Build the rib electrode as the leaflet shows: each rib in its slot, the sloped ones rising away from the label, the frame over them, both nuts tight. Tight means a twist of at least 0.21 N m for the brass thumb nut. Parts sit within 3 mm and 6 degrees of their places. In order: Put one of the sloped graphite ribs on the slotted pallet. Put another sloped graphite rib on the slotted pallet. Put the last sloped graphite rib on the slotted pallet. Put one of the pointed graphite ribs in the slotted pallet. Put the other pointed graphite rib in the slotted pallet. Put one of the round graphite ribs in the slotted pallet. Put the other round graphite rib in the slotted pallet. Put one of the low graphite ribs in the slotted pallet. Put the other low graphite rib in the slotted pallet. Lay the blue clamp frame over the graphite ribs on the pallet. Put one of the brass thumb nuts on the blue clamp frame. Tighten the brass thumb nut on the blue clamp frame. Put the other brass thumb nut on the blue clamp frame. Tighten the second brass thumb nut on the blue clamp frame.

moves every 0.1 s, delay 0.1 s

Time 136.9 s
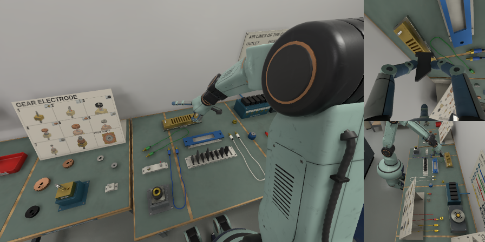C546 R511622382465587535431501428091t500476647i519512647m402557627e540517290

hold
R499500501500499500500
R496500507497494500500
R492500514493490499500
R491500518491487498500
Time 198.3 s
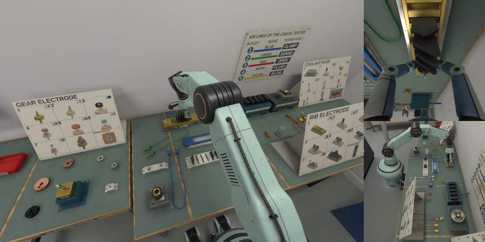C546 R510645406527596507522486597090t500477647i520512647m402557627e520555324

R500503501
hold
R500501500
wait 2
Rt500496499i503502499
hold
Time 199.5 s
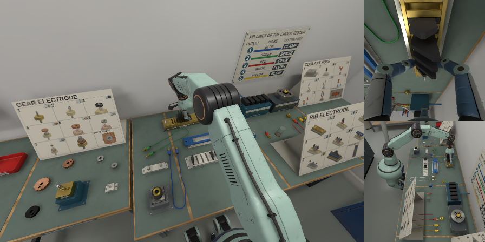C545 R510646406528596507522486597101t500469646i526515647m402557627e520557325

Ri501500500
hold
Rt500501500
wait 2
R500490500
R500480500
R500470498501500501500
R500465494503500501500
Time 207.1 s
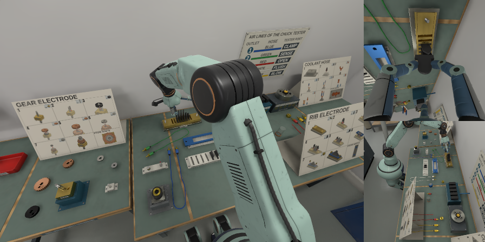C546 R490625395522594526519470593090t500477646i520512647m402557627e516536308

R497528505
R499530502
R500522500
R500515500
R500507500
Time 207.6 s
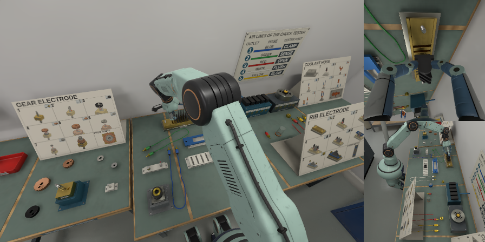C546 R489639398523594524519471594090t500477646i520512647m402557627e513545314

hold
hold
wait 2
R500500500
R500502500499499500500
R501503500
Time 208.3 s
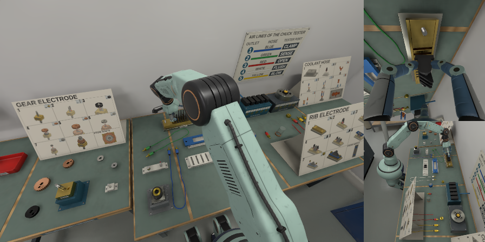C545 R489641398522594524518472594090t500477646i520512647m402557627e513546314

R501504500
R500504499
R500503499499500500500
R500502499497500499500
R501501499497500499500
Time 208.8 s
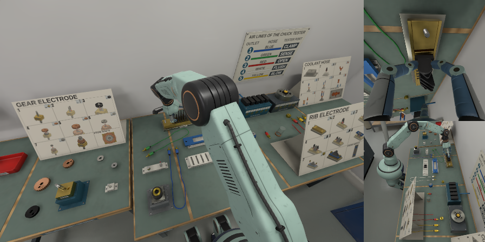C545 R489643398522595523518473595090t500477646i520512647m402557627e513546315

R500501500496500499500
R500502502494500498500
R499504503493501498500
R499505503494500498500
R500506502496500499500
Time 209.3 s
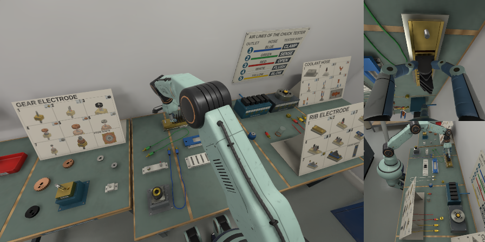C546 R489644399526596513517483597090t500478646i520513647m402557627e511554319

R500505501
R500503500
R500502500
hold
hold
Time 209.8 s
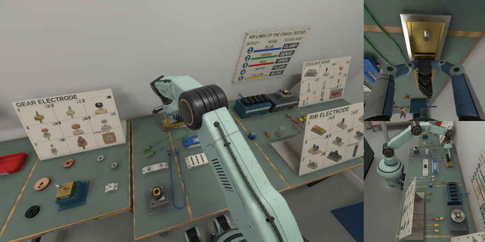C545 R489646399526596511518484597090t500478646i520513647m402557627e511556320

Rt500494500i504502500
Rt500496499i503502499
Ri503502499
Rt500494500i504502500
Rt500495501i505502501
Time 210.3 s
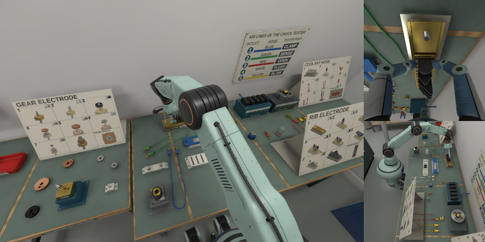C545 R489646399526596511518484597096t500473645i523515646m402557627e511556320

hold
Ri503501500
Rt500499501
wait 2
R500491500
R500480500
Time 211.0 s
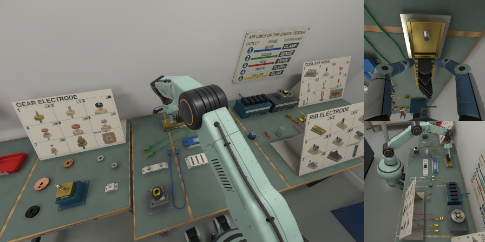C546 R489645399526596511518484597102t500468647i528516647m402557627e511556320

R501469498501500500500
R504465495503500501500
R512470488509501503500
R521479479515501506500
R531488469519501507500
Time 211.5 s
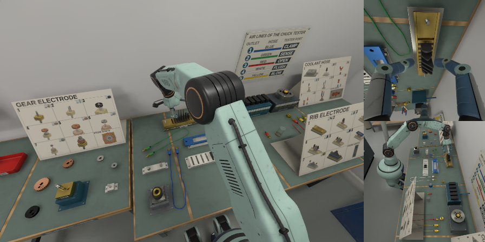C546 R494630394521595524519472594102t500468647i528516647m402557627e518537308

R537496461519501507500
R542500455517501505500
R545501452514501504500
R546502450505502501500
R547502451496502498500
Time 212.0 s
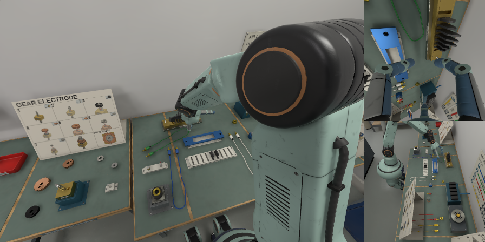C545 R516628371514586549525449582103t500468647i528516647m402557627e533514284

R548501454487502495500
R546501457480503494500
R541503461477502494500
R533508468478501496500
R526519475480502498500
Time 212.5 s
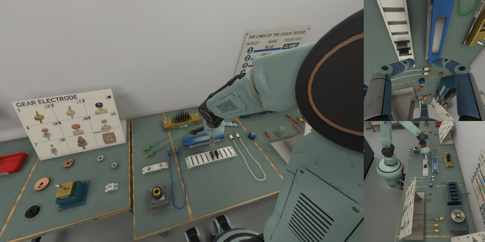C545 R538629350522595524524471593103t500468647i528516647m402557627e539510274

R519530482484502499500
R511537490491500499500
R504538495
R500530499
R499520500
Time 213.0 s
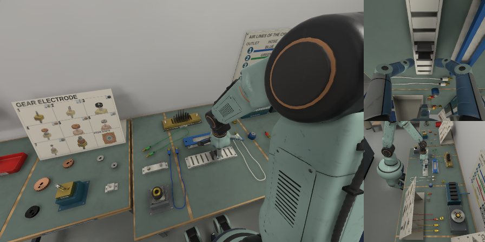C546 R545646342523597506525488596103t500468647i528516647m402557627e539515286

R500509500
R500503499
hold
R500500500
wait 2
Rt500506500i497498501
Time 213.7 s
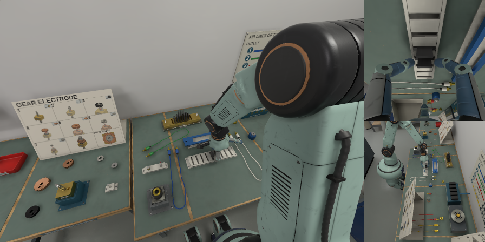C545 R545650342523597506525488596103t500468647i528516647m402557627e538517290

hold
Rt500506500i496497500
Ri495497499
Ri495497499
hold
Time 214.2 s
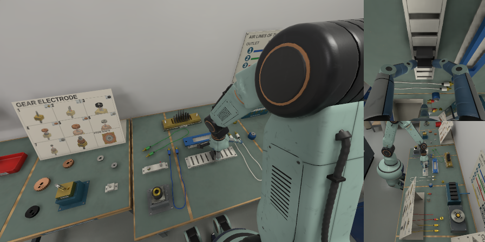C545 R545650342523597506525488596094t500475647i522513647m402557627e538517290

hold
Rt500502499i496497499
Rt500503499i495497499
Rt500504498i496496499
Ri496496499
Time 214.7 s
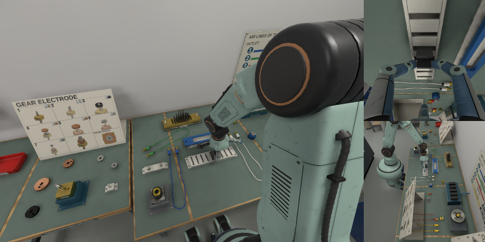C545 R545650342523597506525488596092t500475647i520512647m402557627e538517290

Rt500504498
R500499500i496495498
R500494500t500504499
R500487500
R500479500
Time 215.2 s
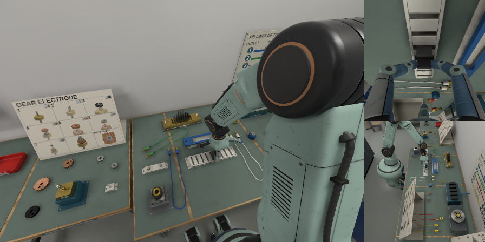C546 R545647342523597506525488596091t500476646i520512647m402557627e538516288

R500472500
R500465501
R499462503501501500500
R496466508507500500500
R493474514515499500500
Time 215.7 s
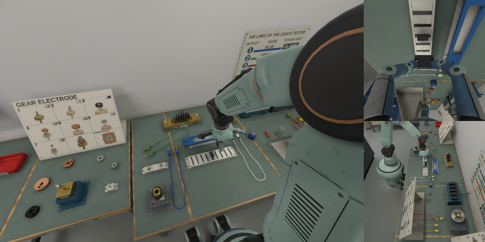C545 R544631343523597509525485596091t500476646i520512647m402557627e540511277

R489484523520499501500
R484493531522499501500
R481498537520499502500
R479500541516498502500
R479501543
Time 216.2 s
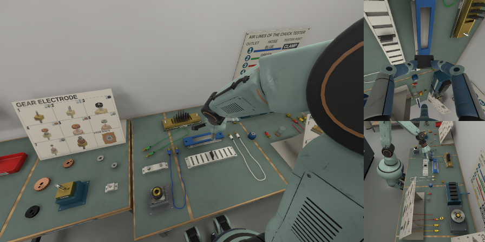C545 R537624360521588542524453585091t500476646i520512647m402557627e540509272

R479501545501499499500
R481500544495499498500
R482500540492498498500
R486501530493498499500
R491501519496499499500
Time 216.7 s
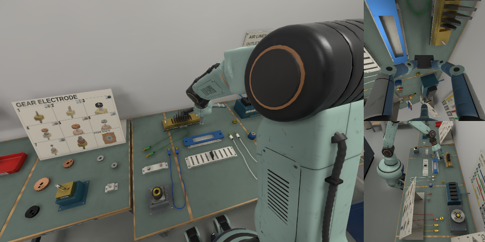C546 R526624383522590538521457588091t500476646i520512647m402557627e534517290

R496500509
hold
hold
hold
R496499508499500500500
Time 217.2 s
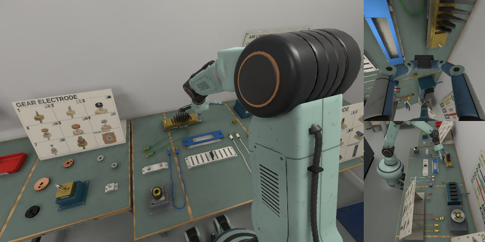C545 R525625386522590537520459589091t500476646i520512647m402557627e532520294

R491499517496500500500
R486501527494500500500
R482501533493500500500
R481502534493500500500
R484505529494500500500
